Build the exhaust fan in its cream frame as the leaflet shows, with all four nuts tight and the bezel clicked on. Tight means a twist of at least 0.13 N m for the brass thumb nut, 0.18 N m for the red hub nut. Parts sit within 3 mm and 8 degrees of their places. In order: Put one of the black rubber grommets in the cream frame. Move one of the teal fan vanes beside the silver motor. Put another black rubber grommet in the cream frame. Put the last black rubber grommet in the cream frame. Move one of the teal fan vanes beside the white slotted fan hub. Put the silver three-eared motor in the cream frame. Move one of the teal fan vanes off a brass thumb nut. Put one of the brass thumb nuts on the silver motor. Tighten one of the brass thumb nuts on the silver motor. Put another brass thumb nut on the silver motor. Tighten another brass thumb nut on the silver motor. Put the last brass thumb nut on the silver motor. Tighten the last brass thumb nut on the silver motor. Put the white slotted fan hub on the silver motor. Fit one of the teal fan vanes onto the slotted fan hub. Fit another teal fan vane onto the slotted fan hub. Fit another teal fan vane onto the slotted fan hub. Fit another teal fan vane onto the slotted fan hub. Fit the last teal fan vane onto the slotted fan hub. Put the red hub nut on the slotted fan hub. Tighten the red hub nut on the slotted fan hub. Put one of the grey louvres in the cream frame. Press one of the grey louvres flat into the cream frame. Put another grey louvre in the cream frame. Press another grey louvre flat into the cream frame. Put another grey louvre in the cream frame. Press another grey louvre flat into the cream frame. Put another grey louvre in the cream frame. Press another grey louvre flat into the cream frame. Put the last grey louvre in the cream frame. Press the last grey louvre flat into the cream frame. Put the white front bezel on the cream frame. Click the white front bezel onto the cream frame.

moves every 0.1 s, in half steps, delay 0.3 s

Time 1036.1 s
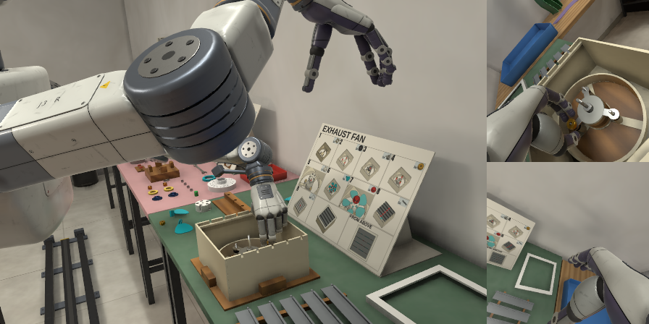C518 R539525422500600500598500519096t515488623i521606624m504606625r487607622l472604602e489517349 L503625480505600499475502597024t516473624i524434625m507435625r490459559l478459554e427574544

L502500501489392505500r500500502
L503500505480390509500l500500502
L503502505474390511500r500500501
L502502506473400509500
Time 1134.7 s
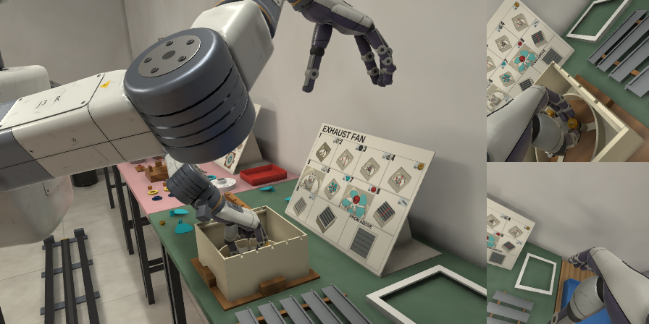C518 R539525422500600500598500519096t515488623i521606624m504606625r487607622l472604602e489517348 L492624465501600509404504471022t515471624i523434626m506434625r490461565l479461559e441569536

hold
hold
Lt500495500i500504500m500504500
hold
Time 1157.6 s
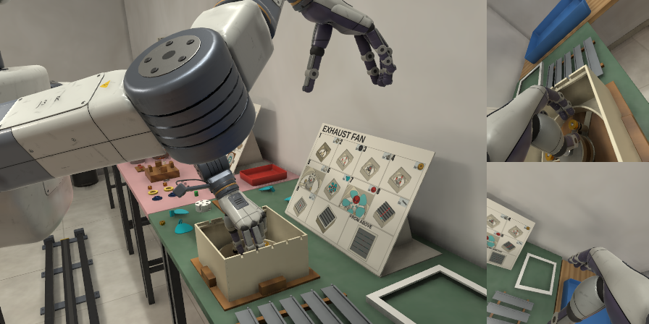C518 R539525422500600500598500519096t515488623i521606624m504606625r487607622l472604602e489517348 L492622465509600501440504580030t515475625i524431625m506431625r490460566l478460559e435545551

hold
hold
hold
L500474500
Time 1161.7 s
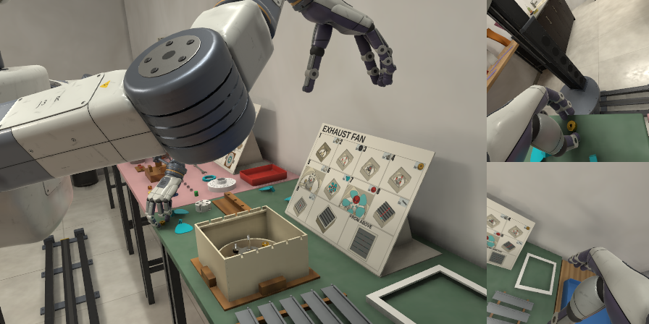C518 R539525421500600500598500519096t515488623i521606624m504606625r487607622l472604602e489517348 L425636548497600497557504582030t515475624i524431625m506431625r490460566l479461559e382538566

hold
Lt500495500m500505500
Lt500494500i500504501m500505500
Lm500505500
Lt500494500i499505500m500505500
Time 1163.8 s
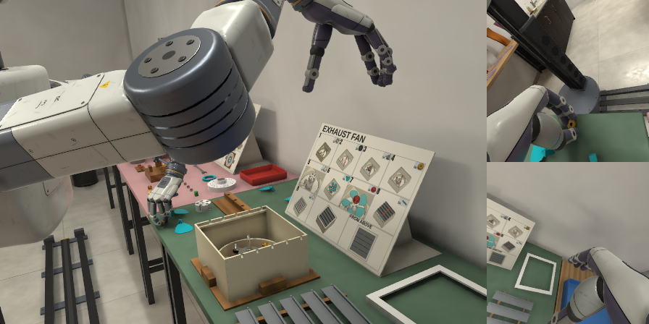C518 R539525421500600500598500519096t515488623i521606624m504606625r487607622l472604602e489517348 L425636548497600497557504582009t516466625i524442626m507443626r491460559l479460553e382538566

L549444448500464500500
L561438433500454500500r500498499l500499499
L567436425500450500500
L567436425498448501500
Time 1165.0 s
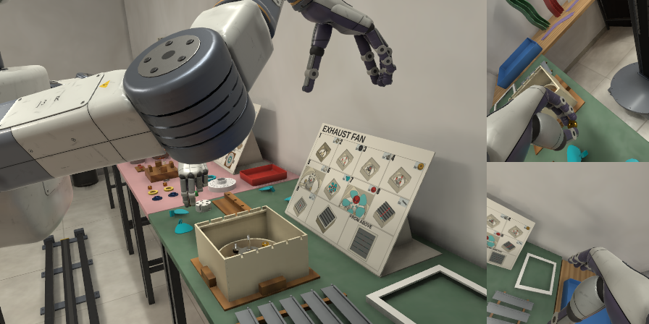C518 R539525422500600500598500519096t515488623i521606624m504606625r487607622l472604602e489517348 L456608513499600497479503598009t516466625i524442626m507443626r490458556l478458551e382536566

L572502417499444498500
L570506420499448498500
L565522425499452498500e593534478
L556550438499458498500
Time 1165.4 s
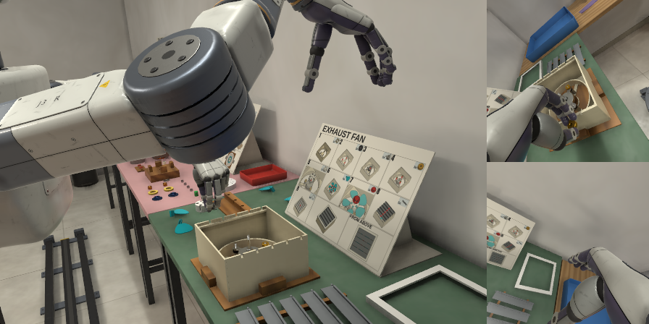C518 R539525422500600500598500519096t515488623i521606624m504606625r487607622l472604602e489517348 L471606496501600497442503582009t516466625i524442626m507443626r490458556l478458551e394536566

L540570456499468498500
L521570478
L506554492
L498528501
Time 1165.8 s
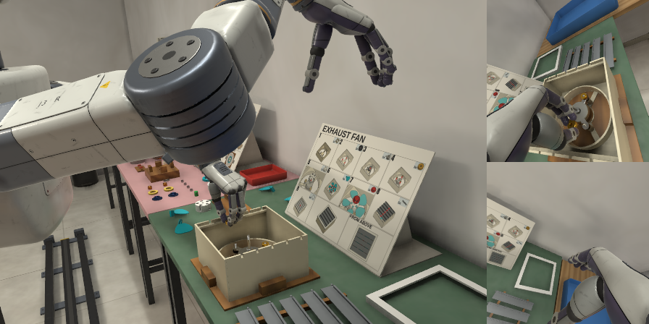C518 R539525421500600500598500519096t515488623i521606624m504606625r487607622l472604602e489517348 L483611483501600497420503560009t516466625i524442626m507443626r490458556l478458551e412542562

L499510502501500498500
hold
hold
L502506499
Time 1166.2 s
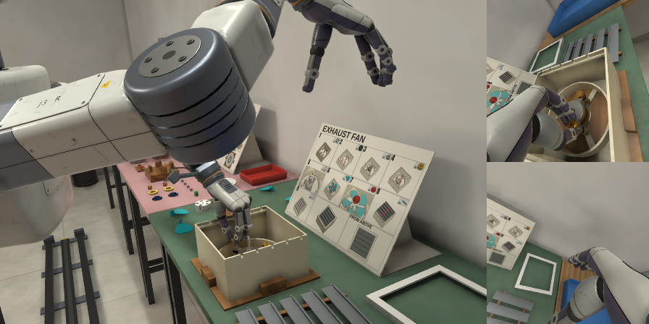C518 R539525422500600500598500519096t515488623i521606624m504606625r487607622l472604602e489517348 L485620481502600497418504557009t516466625i524442626m507443626r490458556l478458551e416548560

L502512501
L501514502
L500512500
L500512500
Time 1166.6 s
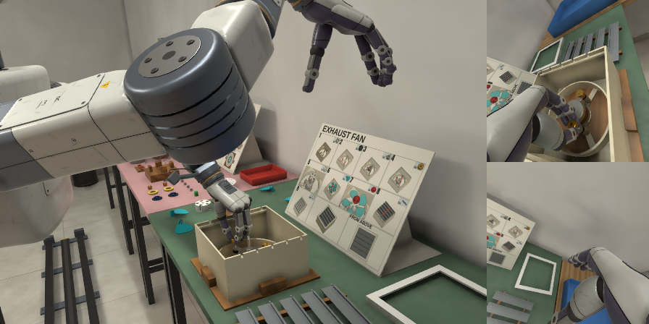C518 R539525422500600500598500519096t515488623i521606624m504606625r487607622l472604602e489517348 L485621481503600497418504557009t516466625i524442626m507443626r490458556l478458551e416549560

L500510500
L500508500
hold
hold
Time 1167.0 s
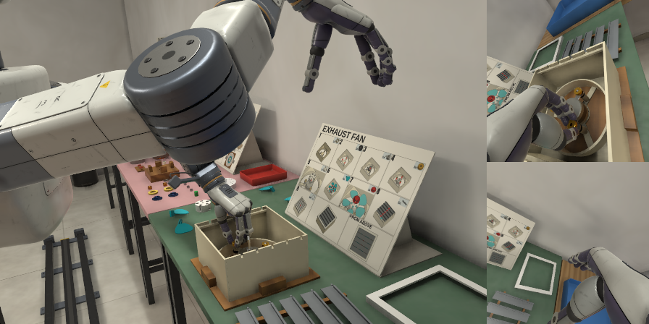C518 R539525422500600500598500519096t515488623i521606624m504606625r487607622l472604602e489517348 L485623481503600497418504557009t516466625i524442626m507443625r490458556l478458551e417550559

L499502498507522494500
L499502498512544491500
L497502497513562493500e532452496
L497502495512568499500t498488496i498509497m500503498r500499500
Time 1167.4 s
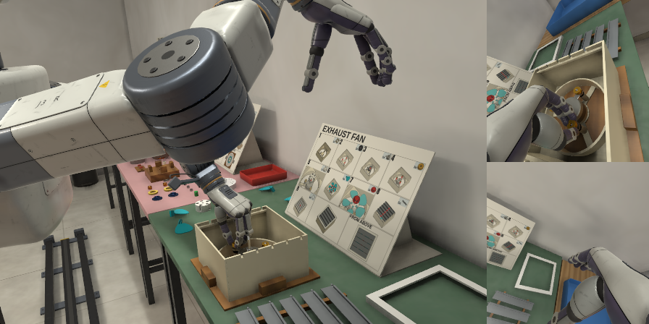C518 R539525422500600500598500519096t515488623i521606624m504606625r487607622l472604602e489517348 L485624481503600498418504558009t516466625i524442626m507443625r490458556l478458551e416550559

L498504494513570501500t496489496i498511496m500500499
L498504494510570499500
L497504495507572494500e520512489
L498500499501572489500e500544494
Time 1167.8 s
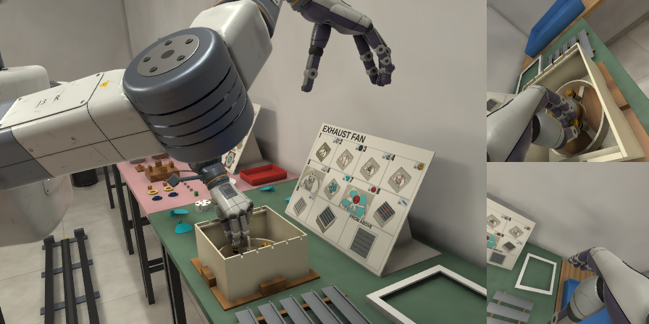C518 R539525422500600500598500519096t515488623i521606624m504606625r487607622l472604602e489517349 L485623482509600502447503584007t519464625i524439626m506447624r490457556l478458551e421543559

L499502502498578492500e505556488
L501504504498590507500t500487496i498507498
L504502501498604517500
L504502499500614516500
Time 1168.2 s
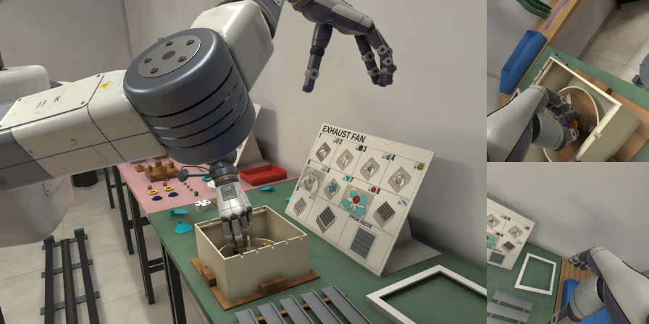C518 R539525421500600500598500519096t515488623i521606624m504606625r487607622l472604602e489517348 L485623481514599501492501600008t515466625i525442625m506445624r490457556l478458551e425543557

L504502499503616510500e596510424
L502502499503616503500
L500502500504616499500e581490423
L500502500503616495500t501488496i498509496e569480431
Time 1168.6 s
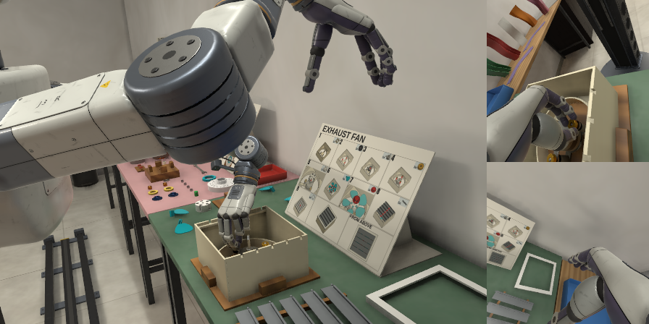C518 R539525421500600500598500519096t515488623i521606624m504606625r487607622l472604602e489517348 L485624481504600492558504582008t515466625i524442626m506444624r490457556l478458551e436551549

L500502500500616492500
L501500502494616485500e537478459
L499500504492604484500
L501500504493564489500
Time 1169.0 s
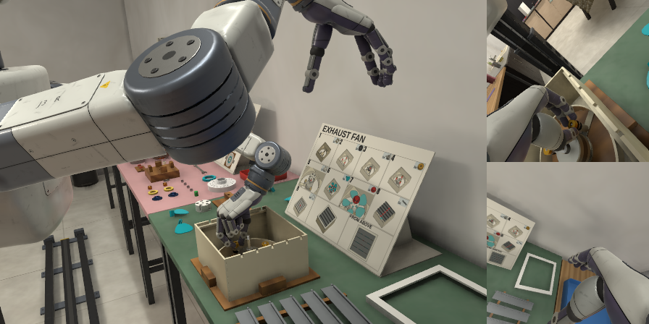C518 R539525421500600500598500519096t515488623i521606624m504606625r487607622l472604602e489517348 L485623481499600492598502517008t515466625i525442625m506444624r490457556l478458551e451549535

hold
L502502501
hold
hold
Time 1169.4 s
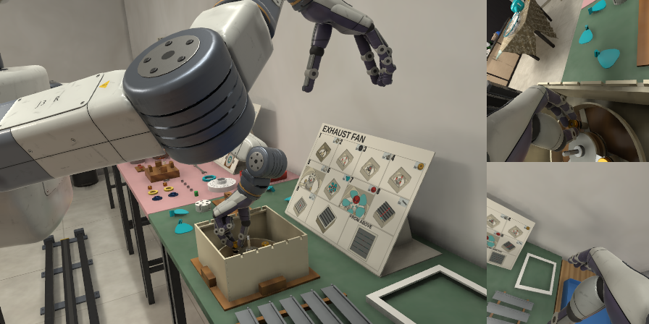C518 R539525421500600500598500519096t515488623i521606624m504606625r487607622l472604602e489517348 L485623481501599486592494462008t515466624i525442625m506445624r490457556l478458551e456546530

L502500501502492499500t500488497i498508498m500502500
L502500501504478501500t500495499i499504499m500501500
L502502499508444508500t500501500i500499500m500500499e497504503
L502502499512412513500t500503500i500498500m500498500
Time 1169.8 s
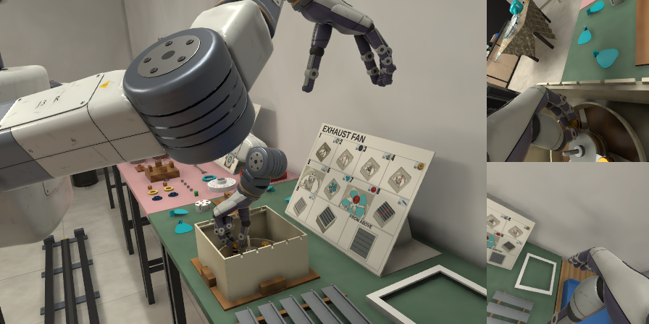C518 R539525421500600500598500519096t515488623i521606624m504606625r487607622l472604602e489517348 L485624481501599486592494461008t515466624i525442625m506444624r490457556l478458551e456546530

L502502499508392514500t501504500i500495500m500496500
L501502502503386512500t501505500i500494500m500493501r500501502l500501501e457514550
L501500502500384506500t500503500i499495500m501492500r500500504l500502505
L499498502498384501500i499498500m501495500r500501504l500502504
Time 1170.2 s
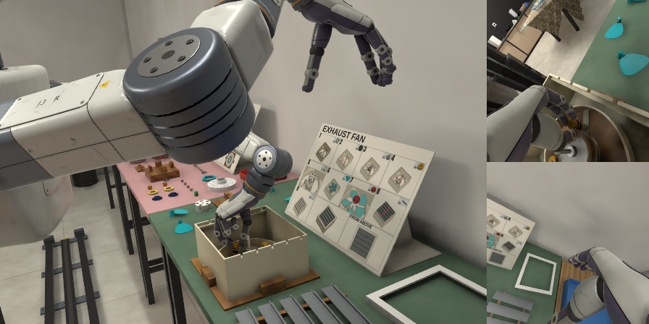C518 R539525421500600500598500519096t515488623i521606624m504606625r487607622l472604602e489517348 L485623481499600493600501502013t515468625i525439625m505442625r490457556l478458551e455547530

L496498501497384497500r500503504l500500504e411500581
L496500501496384493500i500501500r500502504l501501504
L496500499496388486500r500501505l501501504e405482570
L496500499501392479500e414468559
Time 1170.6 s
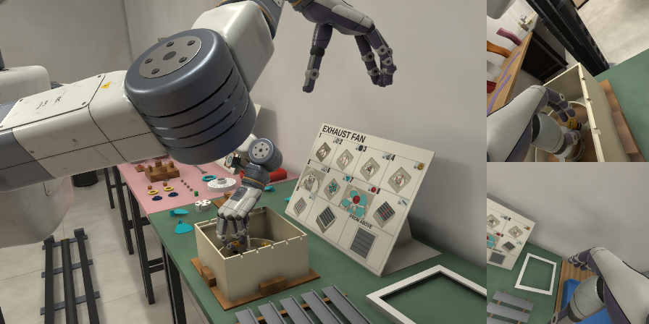C518 R539525422500600500598500519096t515488623i521606624m504606625r487607622l472604602e489517348 L485624481502600493570503571023t515472625i524434625m506434625r490458560l478460555e445550541

L495496497499406482500l500500502
L495496495497424488500e458468528
L497498495494436493500e471486516
L498500494494440493500e466514513
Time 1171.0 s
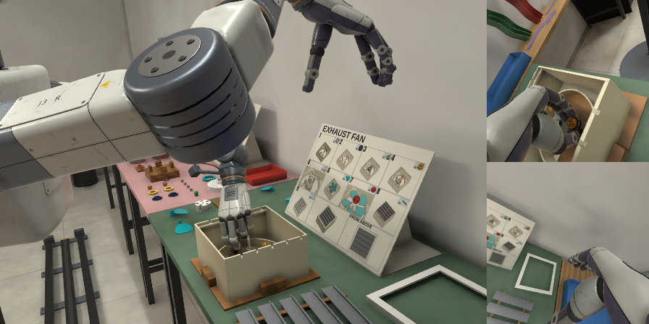C518 R539525422500600500598500519096t515488623i521606624m504606625r487607622l472604602e489517348 L485624482515599500504499600022t515472625i524435625m506434625r490460565l479461559e428546555

L497500495495444489500e452548513
L497500497496446486500e444568508
L498500499496446485500e443578502
L498500501495442483500
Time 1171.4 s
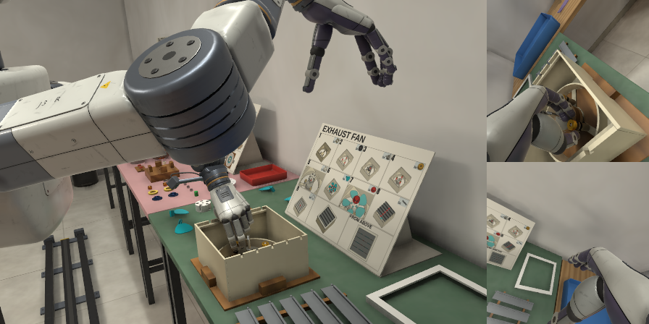C518 R539525421500600500598500519096t515488623i521606624m504606625r487607622l472604602e489517348 L485624481519598505462503592022t515472625i524435625m506434625r490460566l479461560e421544559

L499502498500428484500
L503500497500414484500m500500501
L505498497498430486500
L510498506500462492500
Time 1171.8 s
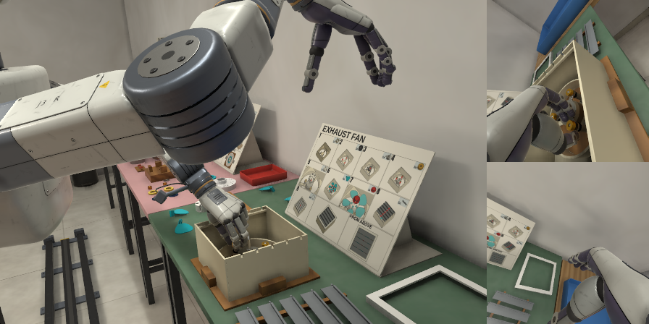C518 R539525422500600500598500519096t515488623i521606624m504606625r487607622l472604602e489517348 L484624481525596511431510572022t515472625i524435625m507435625r490460566l479461560e411558559

hold
Lm499497500
Lm499498500
Lt500494500i500505500m500505500
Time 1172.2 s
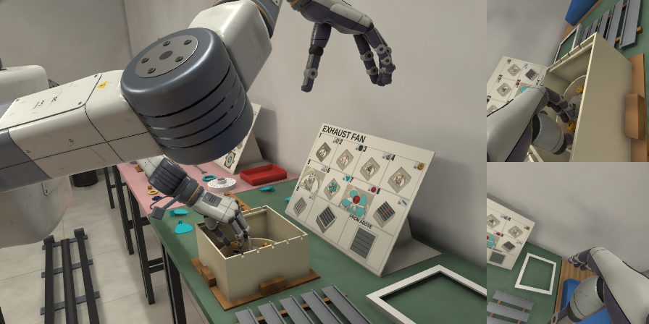C518 R539525421500600500598500519096t515488623i521606624m504606625r487607622l472604602e489517348 L484623481527594520410517541021t515472625i524435625m507436625r490460566l479461560e409571554

Lm500505500
Lt500494500i500506500m500505500
Lt500494500i500506500m500506500
Lt500499500i500506500m500501500
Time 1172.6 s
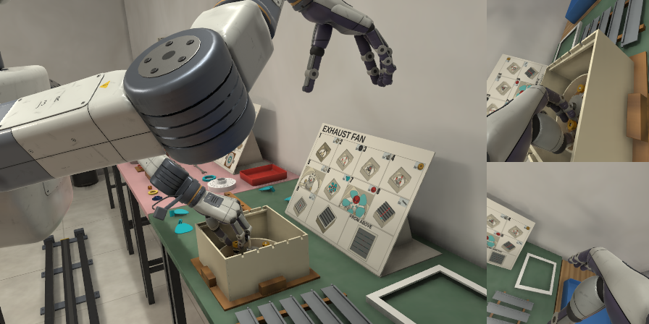C518 R539525422500600500598500519096t515488623i521606624m504606625r487607622l472604602e489517348 L485624481526594521410516541020t515471625i524436626m506436626r490460566l479461560e410571554

Lt500499499
L500502500501508502500t500491497i499503499m500504498l500500499
L501502502501530504500t501485496i498504498m500507497r500500497l501500497
L499500502502548506500t501485496i498504498m500507497
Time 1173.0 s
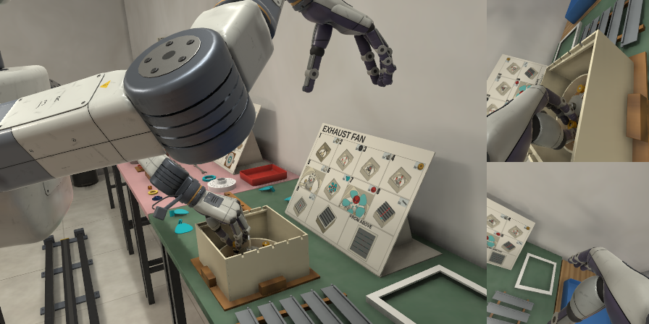C518 R539525422500600500598500519096t515488623i521606624m504606625r487607622l472604602e489517348 L485623481526594521410516541012t515467626i525443626m506440626r490460566l479461560e410571554

L501500502501558510500t501484495i498506497m500507497r500500497
L502502501500562515500t500484495i498508497r500500497l501500497
L503502503501562518500m500508497
L503500503502562516500t501482494m500509496r500500497
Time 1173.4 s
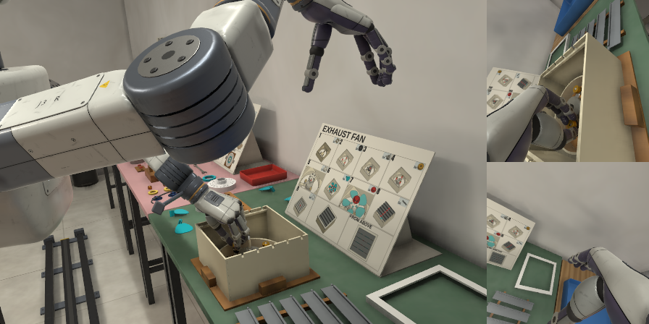C518 R539525422500600500598500519096t515488623i521606624m504606625r487607622l472604602e489517349 L484624481527595516420513559009t516465625i524442626m506441626r490460563l479461557e409567556

L503500503504562514500r500500497l500500498
L504500501505564511500t500482494l500500498
L504500501507566511500i499508497r499499498
L505500503505570511500m499508497r499499498l500499499
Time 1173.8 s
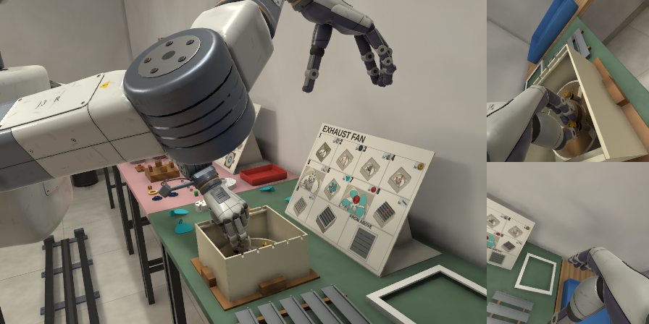C518 R539525421500600500598500519096t515488623i521606624m504606625r487607622l472604602e489517348 L485624481522597507451505587009t516466625i523443626m507441625r491460560l480461554e413554560

L505500503499578513500e543524474
L504500501496582516500
L504500501496596517500t498483494r500499499l500499499
L504500499500610516500
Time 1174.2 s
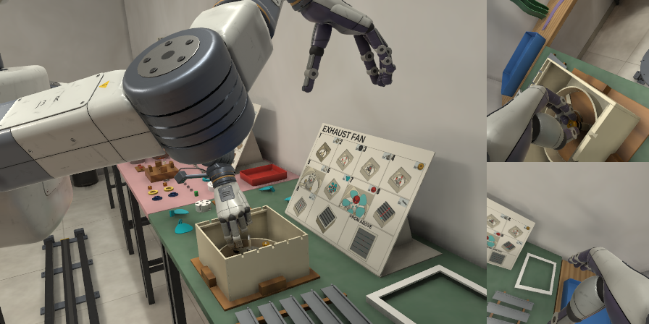C518 R539525421500600500598500519096t515488623i521606624m504606625r487607622l472604602e489517348 L485624482517599502493499600009t517465625i524442626m506441625r490459557l479460552e421549558

L503500497503620512500e607510419
L503500495503624505500r500498499l500499499
L501500496504626499500e589486419
L499500496503628495500e576478425
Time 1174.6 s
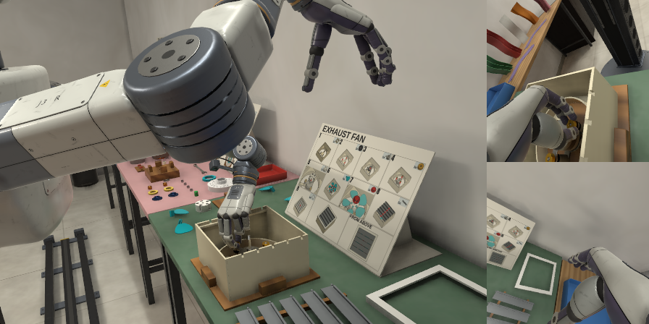C518 R539525422500600500598500519096t515488623i521606624m504606625r487607622l472604602e489517348 L485624482505600492556504583009t516465625i524443625m506441625r490458556l478459551e434554549

L498500499499628490500
L498500499492624486500e532478465
L498500499490596486500
L498500499496552493500
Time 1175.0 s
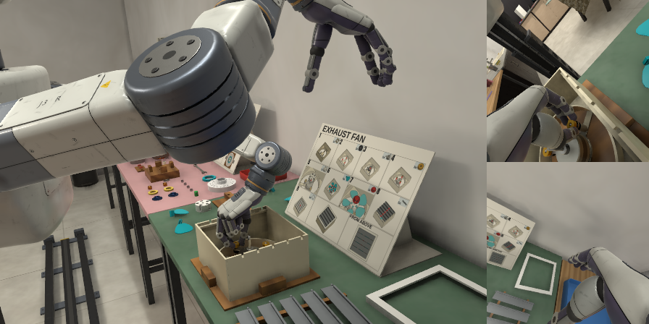C518 R539525422500600500598500519096t515488623i521606624m504606625r487607622l472604602e489517349 L486624482500600492599501514008t516465625i524443625m506442625r490457556l478458551e451552535

hold
hold
Lm500506497
L498500499502492499500t499492498i499504499m500503499
